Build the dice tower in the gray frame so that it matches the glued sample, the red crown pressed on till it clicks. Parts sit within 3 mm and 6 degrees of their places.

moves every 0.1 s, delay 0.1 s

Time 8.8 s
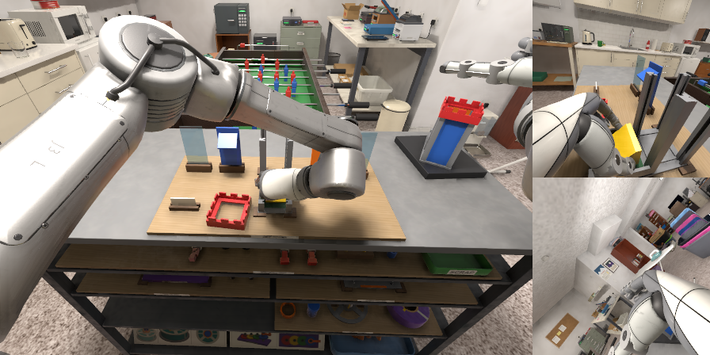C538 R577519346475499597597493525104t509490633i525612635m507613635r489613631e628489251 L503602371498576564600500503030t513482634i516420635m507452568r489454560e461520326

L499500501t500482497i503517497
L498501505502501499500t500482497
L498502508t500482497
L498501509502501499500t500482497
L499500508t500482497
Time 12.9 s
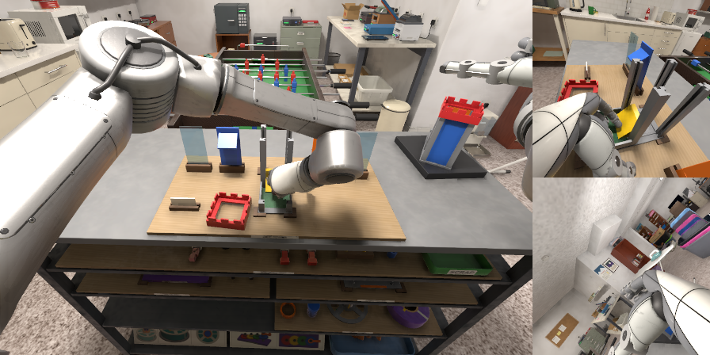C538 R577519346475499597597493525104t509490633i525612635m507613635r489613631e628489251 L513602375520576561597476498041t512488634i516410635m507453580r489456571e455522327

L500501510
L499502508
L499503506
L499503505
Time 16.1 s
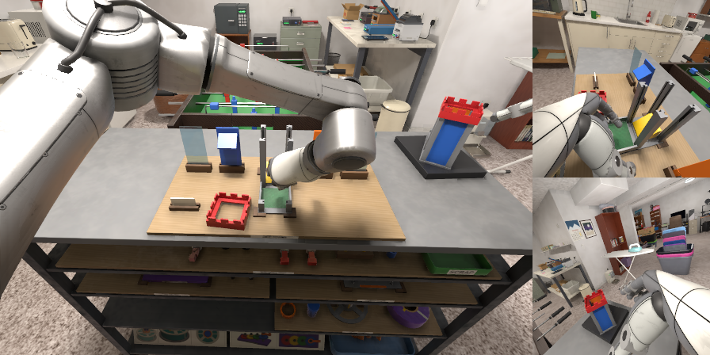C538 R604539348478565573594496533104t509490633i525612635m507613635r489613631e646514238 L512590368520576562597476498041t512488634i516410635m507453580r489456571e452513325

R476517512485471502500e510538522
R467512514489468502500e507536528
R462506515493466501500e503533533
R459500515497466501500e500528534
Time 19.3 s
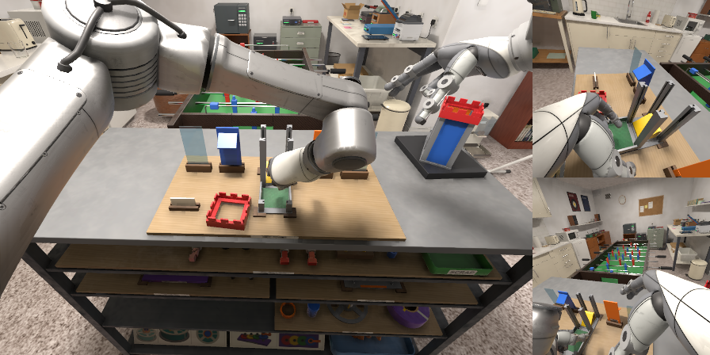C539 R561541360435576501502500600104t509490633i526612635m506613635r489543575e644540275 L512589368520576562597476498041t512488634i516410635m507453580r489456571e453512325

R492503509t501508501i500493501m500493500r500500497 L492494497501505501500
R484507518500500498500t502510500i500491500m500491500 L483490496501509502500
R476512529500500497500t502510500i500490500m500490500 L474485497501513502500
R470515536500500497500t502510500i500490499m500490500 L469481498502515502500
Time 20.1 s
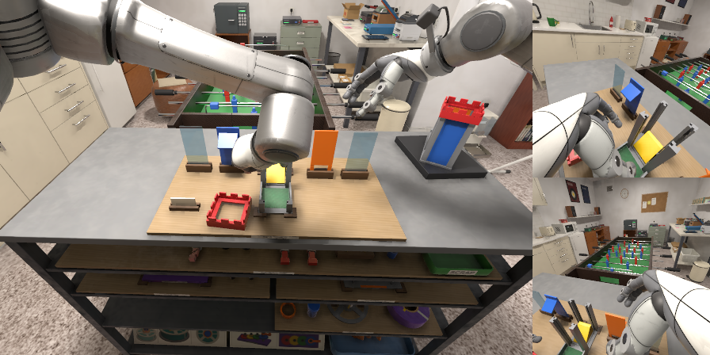C539 R544552383441581499501502600061t512512634i526590636m506591635r489543572e630545297 L496579368537575554591482463041t512488634i516410635m507453580r489456571e429501320

R477533530501501497500t502509500i500489500m500489500 L473483507501518503500
R483533522501501497500t501509500i500489500m500489500 L474484509502517503500
R491527511t501508500i500495500m500495500 L475484511502517503500
R497517502t500502500i500496500m500495500 L475484511502518503500
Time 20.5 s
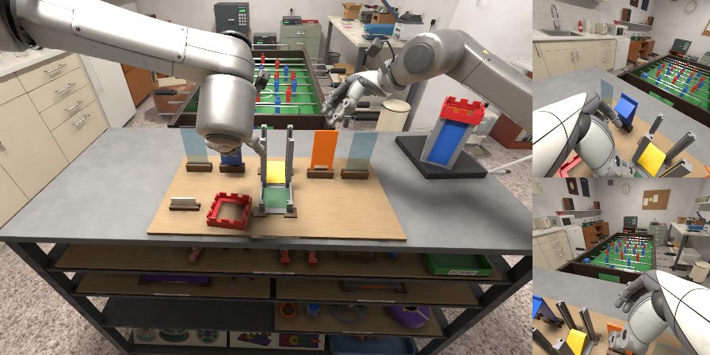C539 R536566395445583499502502600036t514524634i526576636m506577635r489543572e620550308 L486572371546576545579487440041t512488634i516410635m507453580r489456571e410498313

R499508499t500502500 L475484512502518503500e461501480
Rt500504499i500496499m500496499r500500499 L475485513502518503500e463503480
Rt500499500i500499500m501500500r500500499 L476486514502518502500e466506481
Rt500501500i500501500r501500500 L476487516502518502500
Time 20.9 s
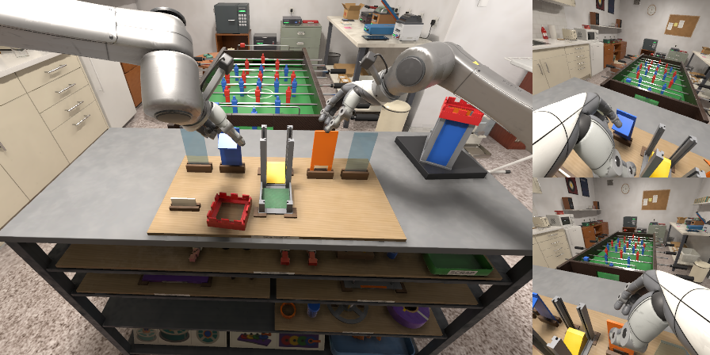C539 R536570395445583500502501600028t515528634i526572635m506572635r489543571e620552308 L476566376553578533561493421040t512488634i516410635m507453580r489456571e393498304

Rr500500501 L477487518502518502500
L477486519502518502500
L477486520502518502500
L476486522502518502500
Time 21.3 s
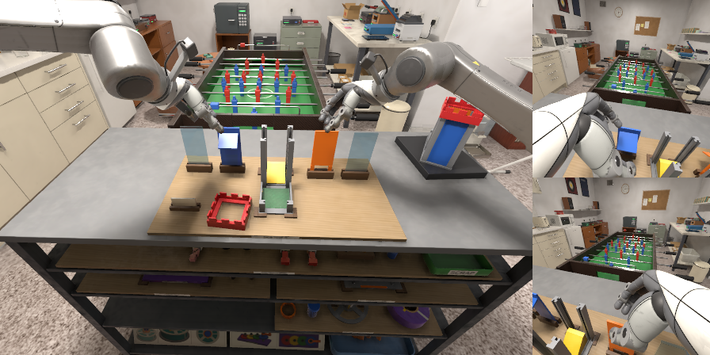C539 R536570395445583500502501600030t515528634i526574635m507574635r489543572e620552308 L466561384557580520537497407040t512488634i516410635m507453580r489456571e381501297

L476487524502518502500
L476489526502517502500
L477490528503517502500
L480494525502515501500
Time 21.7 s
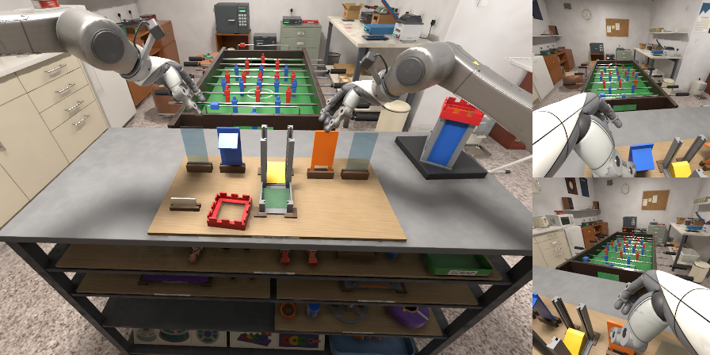C539 R536570395445584500502501600030t515528634i526574635m507574635r489543572e620552308 L456556394556582507512500401040t512488634i516410635m507453580r489456571e375511296

L487499517501511500500
L494502509501506500500
L499501503
hold
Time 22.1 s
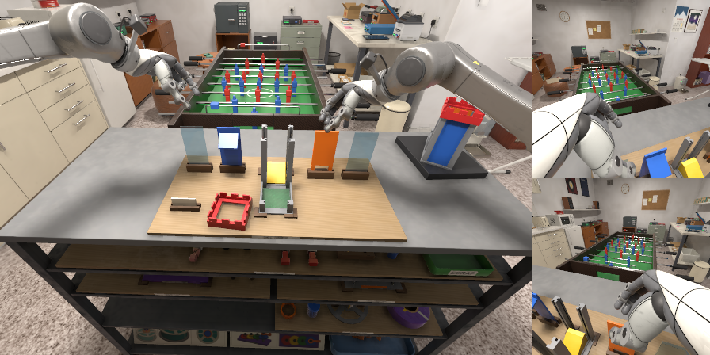C539 R536570395445584500502501600030t515528634i526574635m507574635r489543572e620552308 L450556400556583500498502400040t512488634i516410635m507453580r489456571e375520300

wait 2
R500499499
hold
R501499499 L502499498
hold
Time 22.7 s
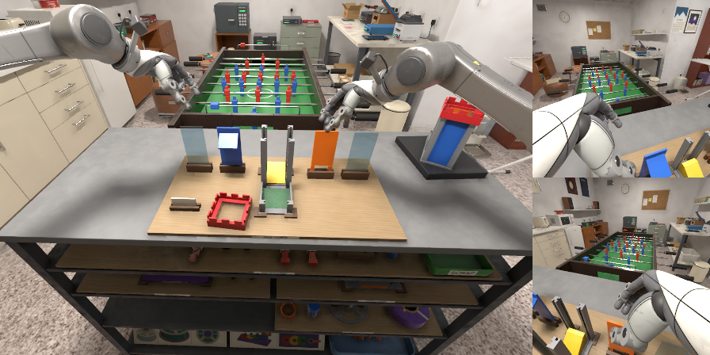C539 R536570395445584500502501600030t515528634i526574635m507574635r489543572e620552308 L451556400556583501498502400040t512488634i516410635m507453580r489456571e375521301

hold
hold
R501507499499500500500
R501516499
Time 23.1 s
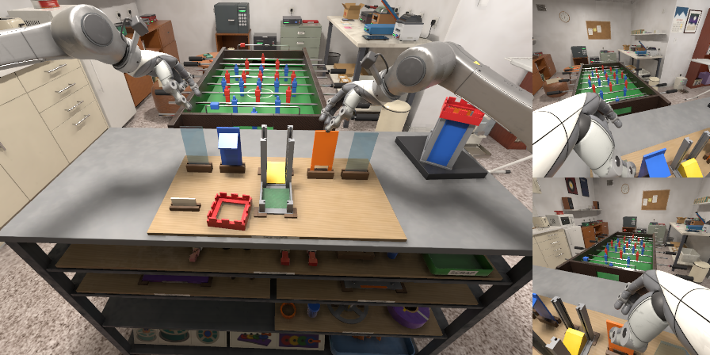C539 R536570395445584500502501600030t515528634i526574635m507574635r489543572e620552308 L451556400556583501498502400040t512488634i516410635m507453580r489456571e375521301

R501517499499499500500
R500514499
R500507499
hold
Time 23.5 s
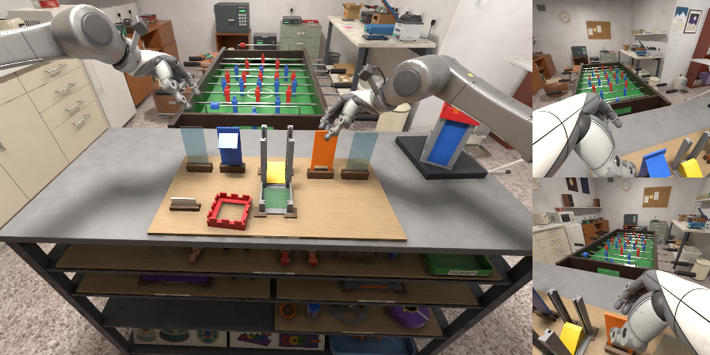C539 R536576395445584498502503600030t515528634i526574635m507574635r489543572e620556307 L451556400556583501498502400040t512488634i516410635m507453580r489456571e375521301

hold
Rt501507501i501495500m500495501
Rt502510500i500492499m499491497
Rt502511499i500492498m499491496
Rt502514498i499492498m499491496
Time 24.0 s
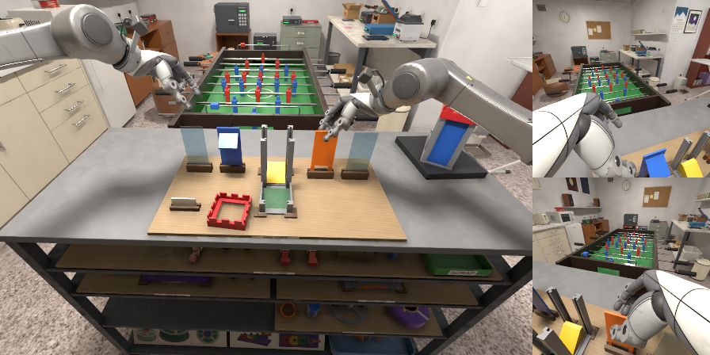C539 R536577395445584498502503600019t516534635i526569635m507569635r489543572e620556307 L451556400556583501498502400040t512488634i516410635m507453580r489456571e375521301

Rt502513498i499493498m500493498
Rt502510498i499493498m500493498
Rt502512496i499493498m500493497
Rt503517494m499493497
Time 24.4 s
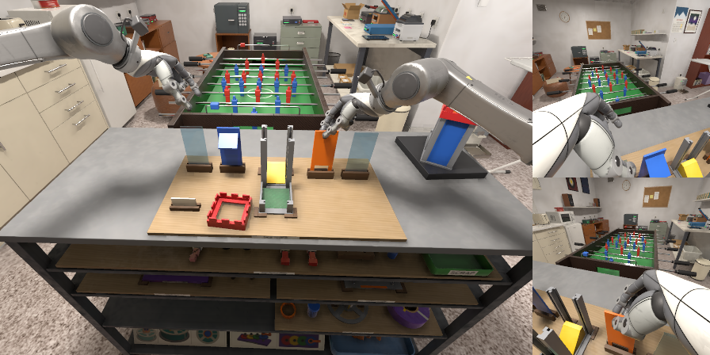C539 R536577395445584498502503600000t518544634i525561633m507561632r489543572e620556307 L451556400556583501498502400040t512488634i516410635m507453580r489456571e375521301

Rt504520492i498493498m499492496
Rt504521491i498492497
Rt504522490i497491496m500491495
Ri498491496
R500498499
R500492499
R500482498
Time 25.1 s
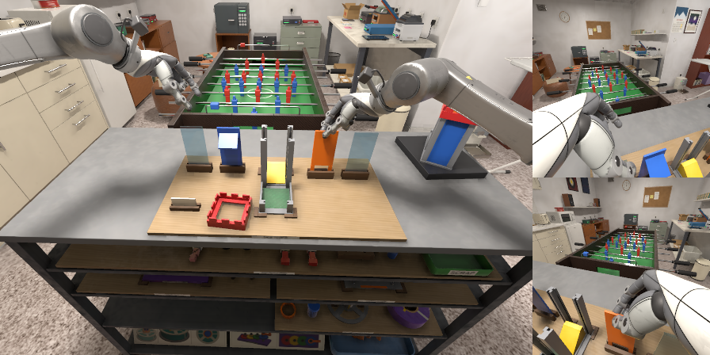C539 R536577395445584498501503600000t518546633i524561633m507560632r489543572e620556307 L451556400556583501498502400040t512488634i516410635m507453580r489456571e375521301

R500469498
R498460497
R494454496501499500500
R489451494502498500500
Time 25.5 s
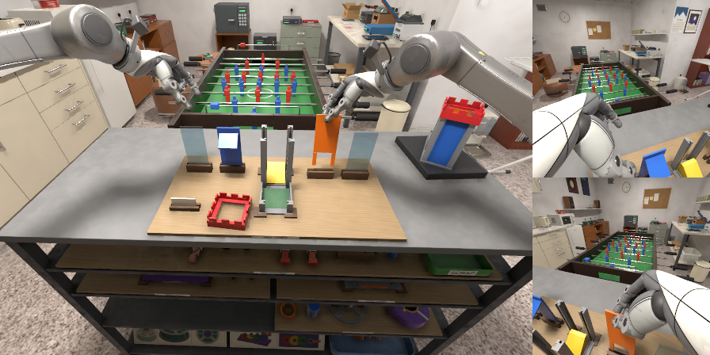C539 R536563395445583499501503600000t518546633i524561633m506560631r489543572e619550309 L451556400556583501498502400040t512488634i516410635m507453580r489456571e375521301

R482453491502498500500
R476455488502498501500
R470460486502498501500
R465465484502497501500
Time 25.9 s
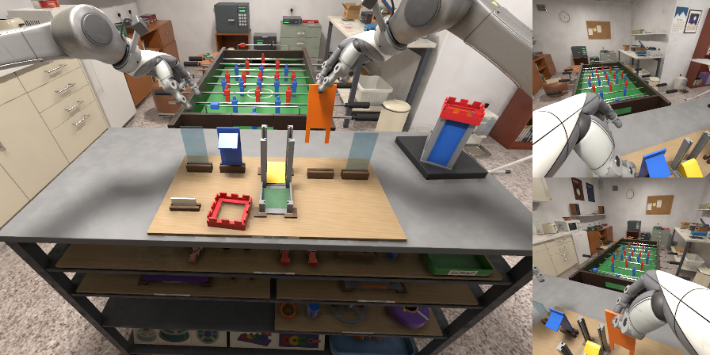C539 R527544391444583499498500600000t518546633i524561633m506560631r489543572e615540312 L451556400556583501498502400040t512488634i516410635m507453580r489456571e375521301

R461473481
R460479480502498501500
R464488482502498500500
R470497486501498500500
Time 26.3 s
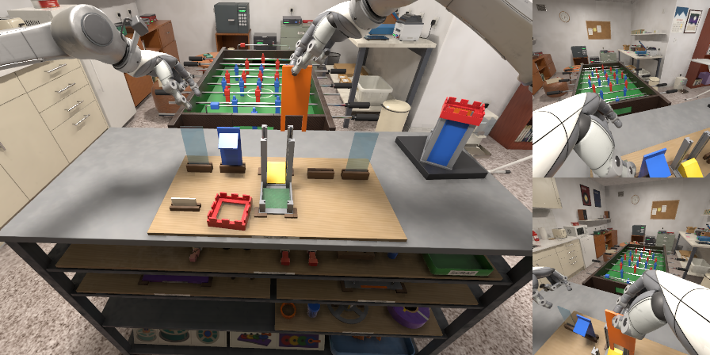C539 R511533384444583500495497600000t518546633i524561633m506560631r489543572e608533316 L451556400556583501498502400040t512488634i516410635m507453580r489456571e375521301

R481504491
R492508495
R499506497
hold
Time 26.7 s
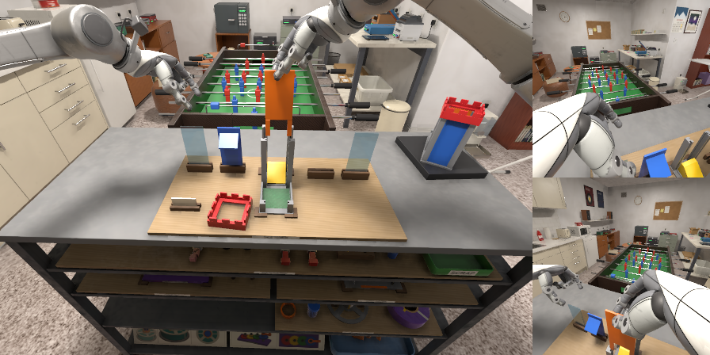C539 R504536380444583499494497600000t518546633i524561633m506560631r489543572e604532318 L451556400556583501498502400040t512488634i516410635m507453580r489456571e375521301

hold
hold
R500503499
R499506499 L501499499
R500507499
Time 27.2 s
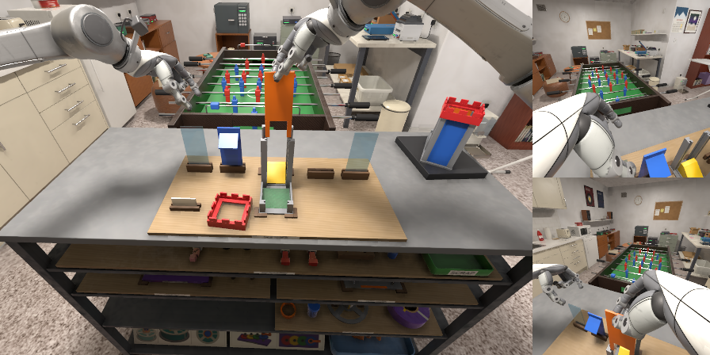C539 R504536380444583499494497600000t518546633i524561633m506560631r489543572e604532318 L451556400556583501498502400040t512488634i516410635m507453580r489456571e375521301

R501506499
R501503498
hold
hold
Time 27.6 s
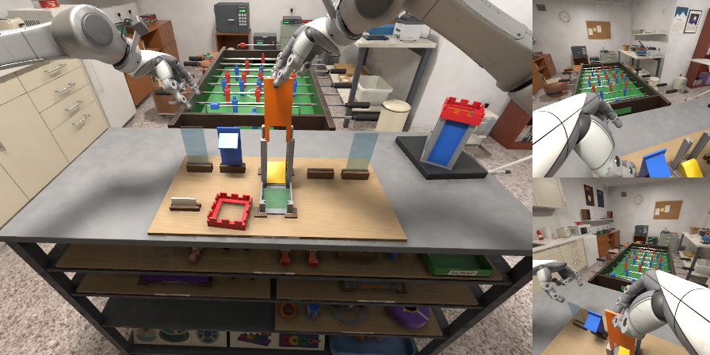C539 R503539380444583499494497600000t518546633i524561633m506560631r489543572e604534318 L451556400556583501498502400040t512488634i516410635m507453580r489456571e375521301

R500499499
R500501499
R501510499
R501521498
R502533499500500501500
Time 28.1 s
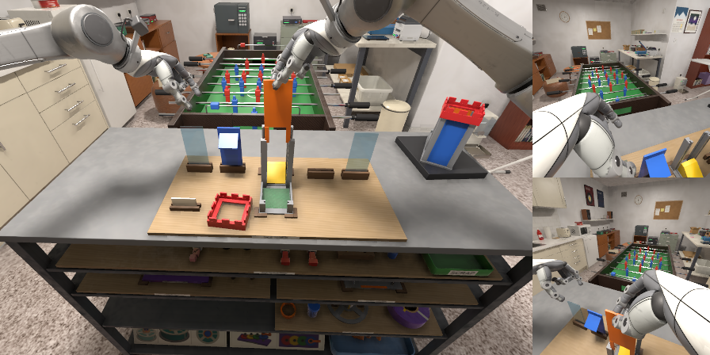C539 R503541380444583499494497600000t518546633i524561633m506560631r489543572e605535318 L451556400556583501498502400040t512488634i516410635m507453580r489456571e375521301

R502543499
R502548500499500501500
R501547499
R501542499
